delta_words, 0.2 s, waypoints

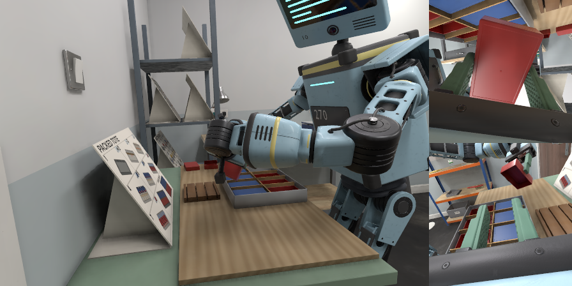R 63 151 1074, 13 0 -99, -99 0 -13, 31. L 51 187 772, 20 49 85, -87 -31 38, 64. Base. Camera 344, -1 16 99, 100 5 0

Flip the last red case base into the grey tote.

R right 3 near 16 ccw 1 tipleft 1 L right 15 up 13 away 47 tipaway 11 ccw 9 tipright 8 close 5 B500500500
